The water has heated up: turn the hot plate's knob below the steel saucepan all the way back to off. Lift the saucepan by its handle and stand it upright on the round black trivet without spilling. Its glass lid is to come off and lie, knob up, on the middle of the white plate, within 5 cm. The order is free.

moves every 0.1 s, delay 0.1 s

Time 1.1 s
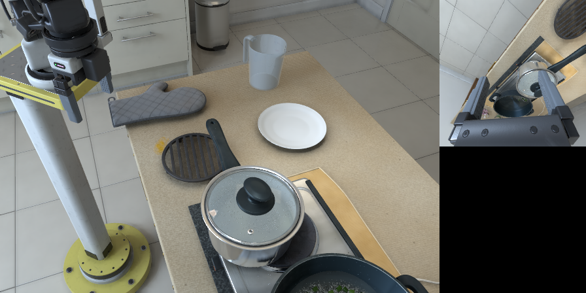C545 R453597366500600500541500591068

hold
R503501500
R507502499501501501500
R515504497502503502500
R525506496502504503500
R535510494503505505500
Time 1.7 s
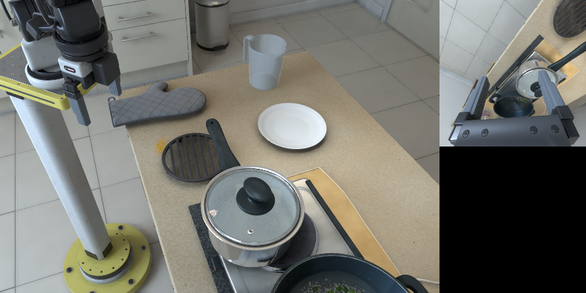C545 R457598365498600502544499590068

R543513493504507506500
R548516492504507506500
R550518492504507505500
R549520491504507505500
R549522491504507505500
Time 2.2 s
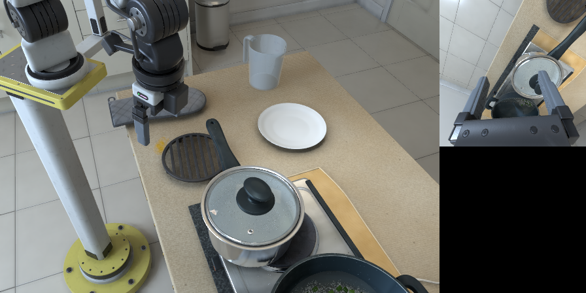C545 R481606361488599509554498584068

R549523492504507506500
R548524493504507506500
R546525493504507505500
R543525494504507505500
R539525496504507505500
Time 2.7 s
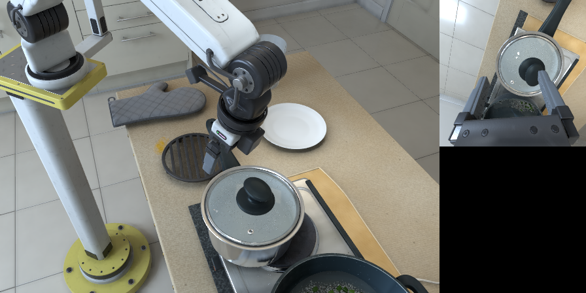C545 R506618357479596519565499576068

R535524497504506505500
R529522498503505504500
R521518499502504503500
R514513500
R508508500
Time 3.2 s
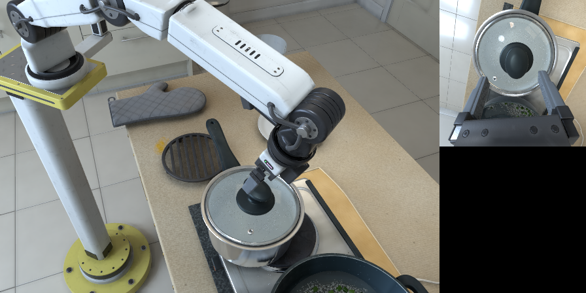C545 R521629356474593527572500570068

R504504500
hold
hold
hold
R498504501
R496509503
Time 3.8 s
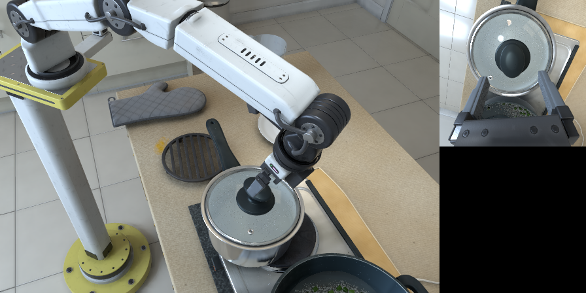C545 R523631356474593527572500570068

R494516505
R493521507
R492522507
R493519506
R496514504
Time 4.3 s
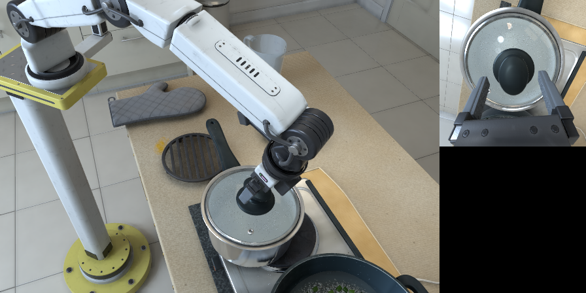C545 R520640359474593527572500570068

R498509502
R499504501
hold
hold
R500500500500501500460
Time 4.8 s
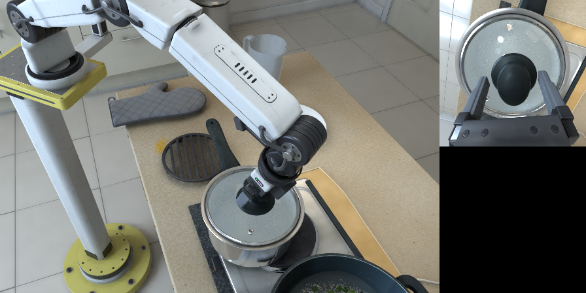C545 R519644360474593527572500570068

R500500500500501500460
R500500500500500500460
R500500500500500500490
R500500500500500500490
R500500500500500500490
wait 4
R500496500
R500492500
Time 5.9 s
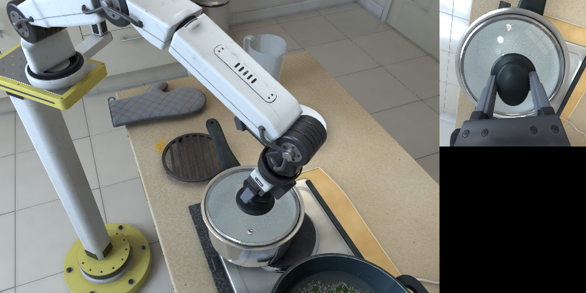C545 R519644360474593527572500569043

R501486502500501500500
R503482506500503500500
R506478513500507500500
R508479520500511500500
R511483528500515500500
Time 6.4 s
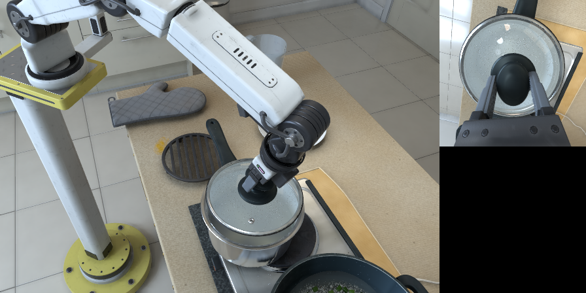C545 R520637363476593528576500565043

R514488534501517500500
R516491540501518500500
R517494544500519500500
R518497547500519500500
R520501548500519500500
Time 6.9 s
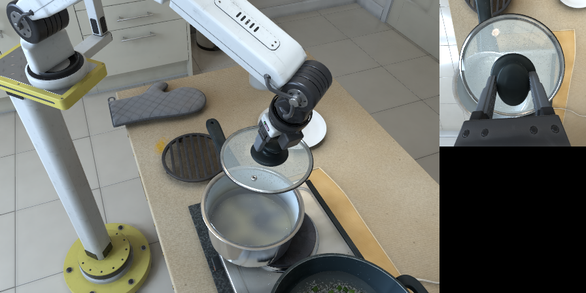C545 R527631382485593534592500539043

R521504550500518500500
R521507552500518500500
R521510552500518500500
R520513552501518500500
R520516551501518500500
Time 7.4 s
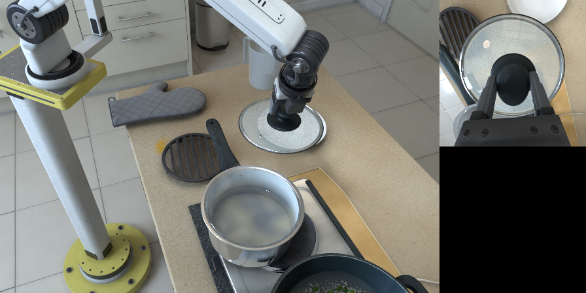C545 R538634409498593537600500506043

R520520550500518500500
R519524548500518500500
R518527546500518500500
R518531543500518500500
R517535540500517500500
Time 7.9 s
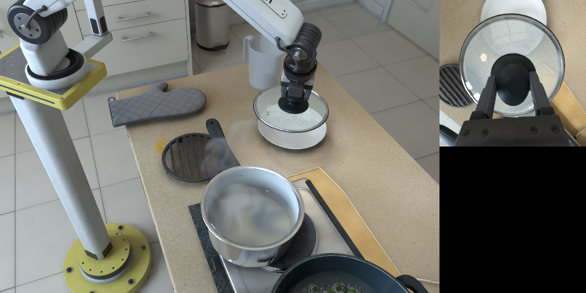C545 R548646435510593536596500473043

R515538536500517500500
R513540532500516500500
R511539526500514500500
R509535519500511500500
R506529513500507500500
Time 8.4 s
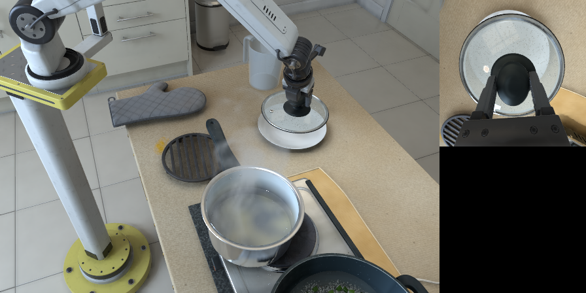C545 R556666454520593531584500446043

R504524509500504500500
R502520505
R501517503
R501513502
R500510501
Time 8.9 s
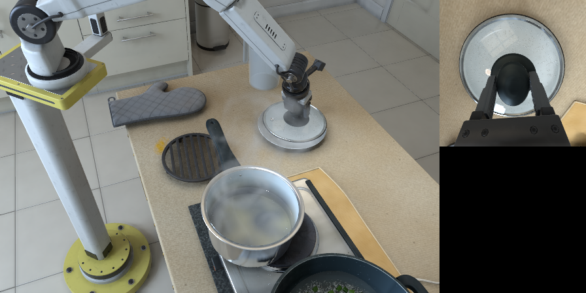C545 R558679458522593530580500440043

R500506500
hold
R500501499
hold
hold
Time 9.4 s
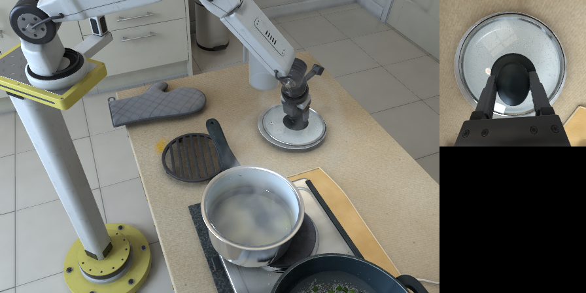C545 R558682458523593530580500440043

R500499500500500500500
hold
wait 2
R500500500500500500525
hold
hold
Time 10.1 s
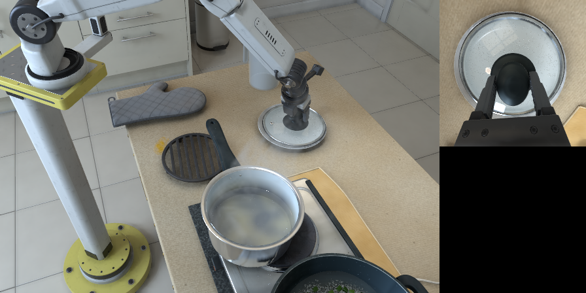C545 R558682458523593530580500440054

hold
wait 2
R499497499
R498491498501501500500
R496481495502503499500
R493470493504505498500
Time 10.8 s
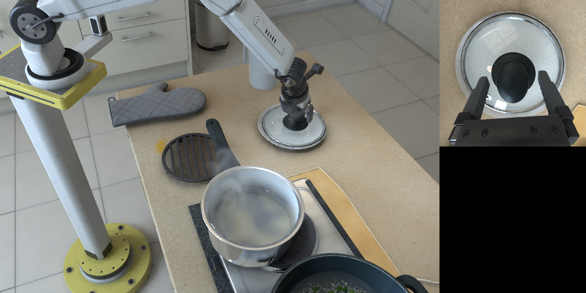C545 R557680458523593530580500439068

R489459489508508497500
R485453486512512496500
R482453484515515495500
R479456483516516494500
R476460480516516494500
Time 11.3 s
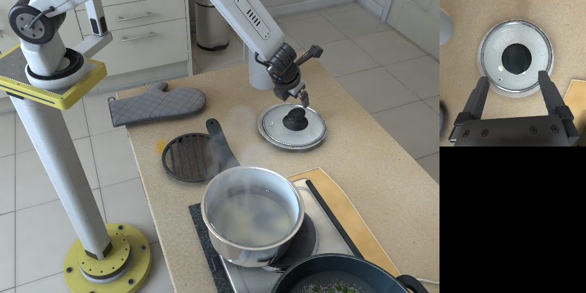C545 R551660452535585540568507427068

R473463478517517494500
R470466475518518494500
R466468472519519493500
R463471468519520492500
R461476466520520492500
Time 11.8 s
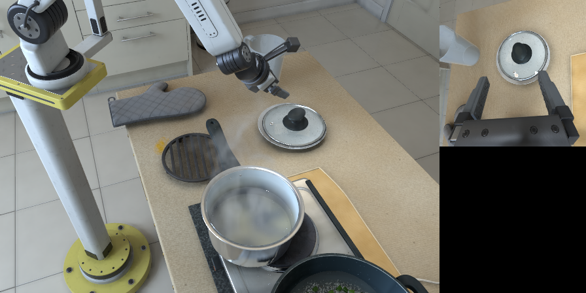C545 R535640439558565549544526414068

R460481465520520493500
R460486465520520493500
R462490465520520493497
R463495465520520493500
R465500465519520493500
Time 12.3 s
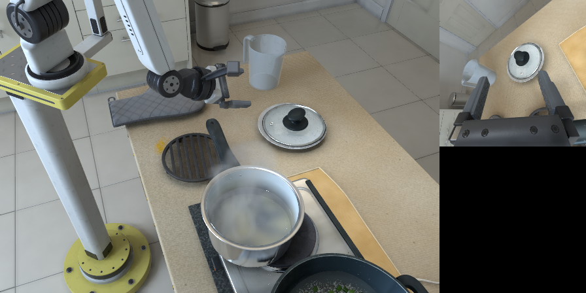C545 R514630421583538541517553417066

R467505466519520493500
R471510468520520492500
R476515469520520492500
R481520471518518493500
R487526475515516494500
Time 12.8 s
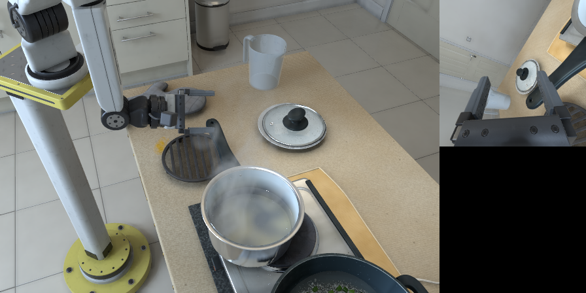C545 R498634403597515517499579439065

R493530479512512496500
R500532484508508497500
R504530489505505498500
R506525494
R506517497
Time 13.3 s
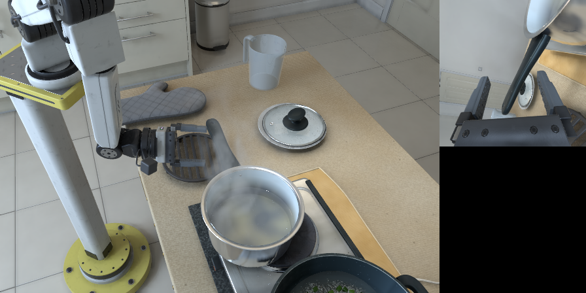C545 R495649393600506499495590456065

R505510499
R503505499
hold
hold
R500500500
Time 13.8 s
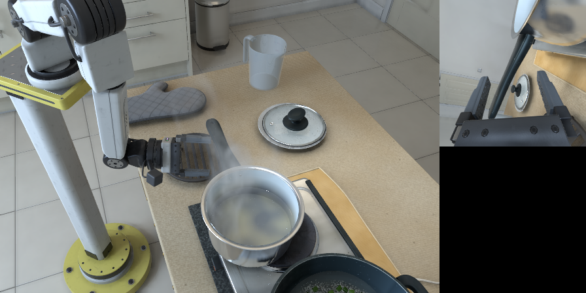C545 R497654392600506499494590456065

hold
R502500500
R505500500
R510501500
R516501500
R520501500
R522501500
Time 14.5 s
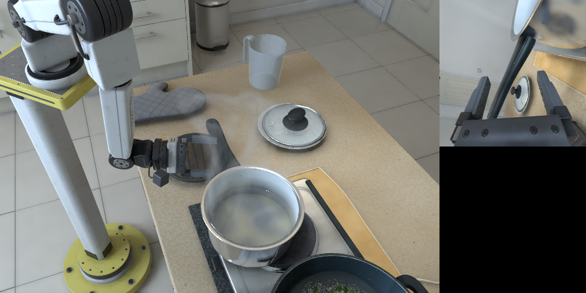C545 R501654392600506499494590456065

R521501500
R518501500
R514501499
R510501499
R505501500
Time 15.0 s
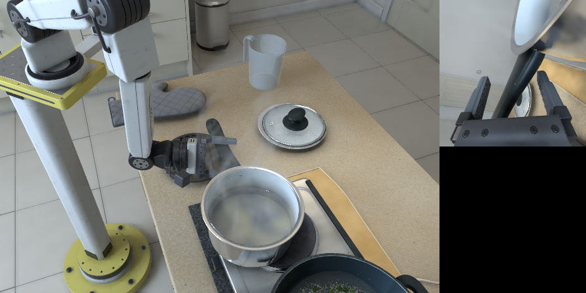C545 R511655392600506499494590456065

R502500500
hold
R500500500500500500460
R500500500500500500460
R500500500500500500460
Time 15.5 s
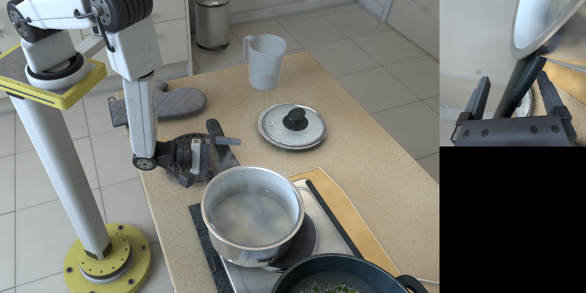C545 R513655392600506499494590456059

R500500500500500500463
hold
hold
hold
hold
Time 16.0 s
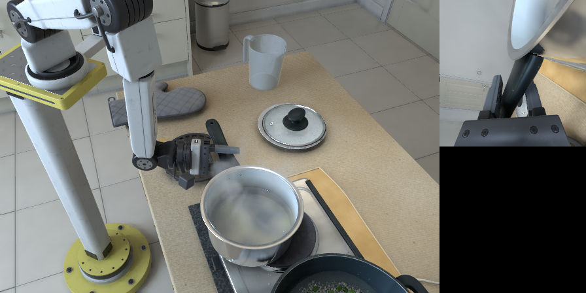C545 R513656392600507499493591459029

hold
hold
R500496500
R500493500
R500489500
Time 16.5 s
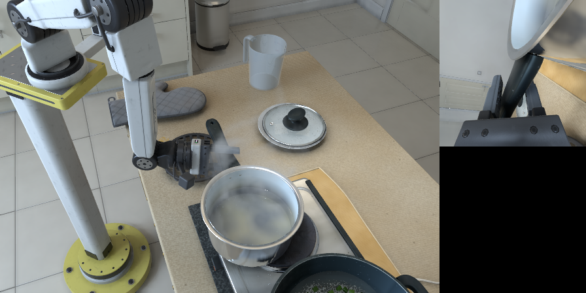C545 R513656392600507499493591460029

R501486499
R501485499
R500483500493500497500
R500486500
R500490500493500498500
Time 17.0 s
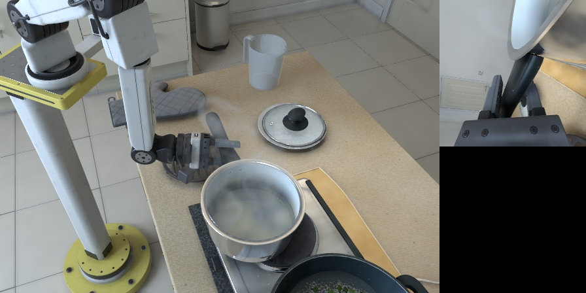C545 R513650392600507499493591460029

R500494500494499498500
hold
R501498499494500498500
hold
R500497500494500498500
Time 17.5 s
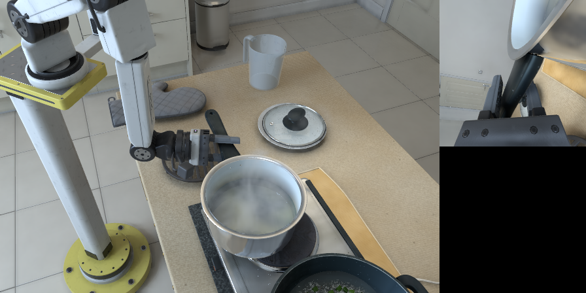C545 R513648392600507499493590458029

hold
hold
hold
R500497499494500498500
R499497501
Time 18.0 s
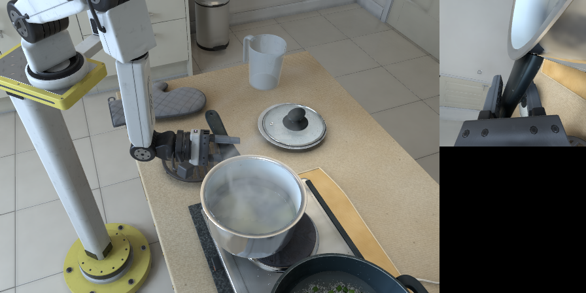C545 R513648392600507499494590457029

R498497503495498498500
R495497506495496498500
R492497509495494498500
R488497514495493498500
R484498519495490498500
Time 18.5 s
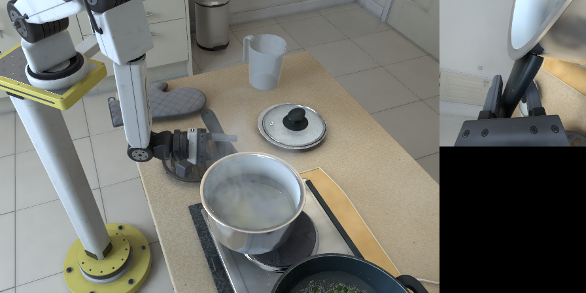C545 R511648394600506504496590456029

R480498522495488498500
R476499526495486498500
R472500529495485498500
R469501530496484498500
R466502531496484498500
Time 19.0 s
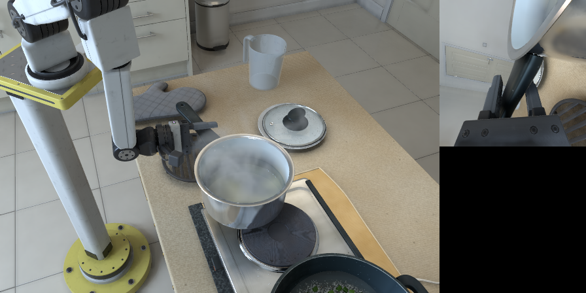C545 R499649407596507527506589456029

R464503532496484498500
R464505531496484497500
R463507530496484497500
R463509529496484497500
R463510527497484497500
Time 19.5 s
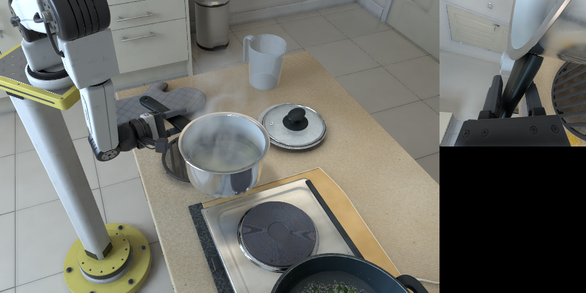C545 R481652423583508555518589459029

R464512525497484497500
R466514522497485497500
R470515519498486496500
R474515515498487496500
R478515512498489496500
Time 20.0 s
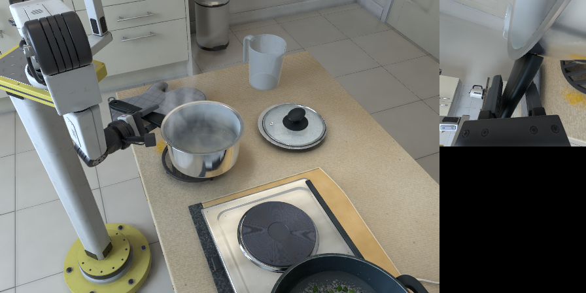C545 R463660435564509576528590466029

R482515509498492496500
R487514507499494496500
R492512505499496496500
R496510502
R498508501499499496500
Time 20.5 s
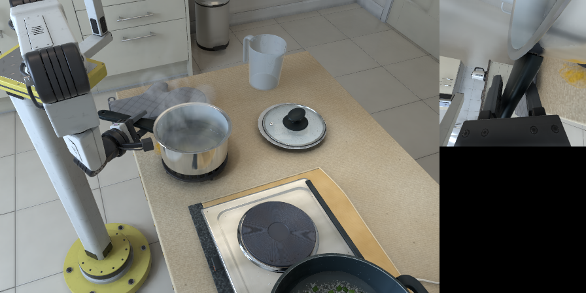C545 R454669439552510585531590470029

R499505500
R499503500
R500502500500500496500
R500501500
R500501500
